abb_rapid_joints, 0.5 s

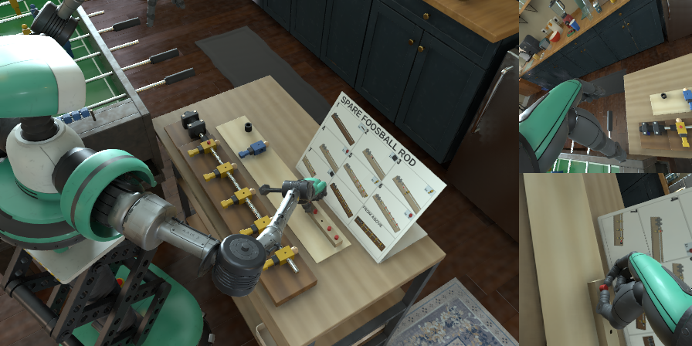R joints 49 83 -63 99 66 -33 -1, 514 -445 804, 9 -24 -97, 93 38 0, 0, tips 18 35 105, 19 57 108, 6 44 69, -10 40 61, -21 39 55. L joints 113 21 -53 86 65 -115 53, 509 65 1270, 0 0 -100, -100 0 0, 96, tips 15 12 123, 21 -106 124, 4 -106 125, -13 -107 122, -28 -104 102. Torso joints 233. Base. Camera -204 -790 1890, 51 39 -77, 60 -80 0
T_ROB_R: MoveAbsJ [49.3,82.7,-62.7,98.6,65.8,-32.5,-1.2], vmax, fine, tool0;
T_ROB_R: g_MoveTo 0.0;
T_ROB_R: Set_thumb [17.7,35.1,105.3];
T_ROB_R: Set_index [19.0,56.7,107.5];
T_ROB_R: Set_middle [6.2,43.5,69.0];
T_ROB_R: Set_ring [-9.6,40.0,61.3];
T_ROB_R: Set_little [-20.6,39.3,55.3];
T_ROB_L: MoveAbsJ [112.8,21.2,-53.4,86.2,65.2,-114.7,52.8], vmax, fine, tool0;
T_ROB_L: g_MoveTo 96.0;
T_ROB_L: Set_thumb [15.1,12.0,123.1];
T_ROB_L: Set_index [21.1,-105.7,124.2];
T_ROB_L: Set_middle [4.0,-106.2,125.3];
T_ROB_L: Set_ring [-12.5,-106.9,121.5];
T_ROB_L: Set_little [-28.1,-104.4,102.2];
Set_torso [233.3];
Set_base [0.0,0.0,0.0];

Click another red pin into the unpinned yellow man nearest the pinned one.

T_ROB_R: MoveAbsJ [50.5,84.4,-61.3,100.6,67.5,-35.0,-1.8], vmax, fine, tool0;
T_ROB_R: Set_thumb [18.8,43.9,101.8];
T_ROB_R: Set_index [20.5,46.8,102.2];
T_ROB_R: Set_middle [6.2,43.6,63.7];
T_ROB_R: Set_ring [-9.4,40.8,57.1];
T_ROB_R: Set_little [-20.9,40.4,51.8];
T_ROB_L: MoveAbsJ [112.8,21.2,-53.3,86.2,65.2,-114.7,52.9], vmax, fine, tool0;
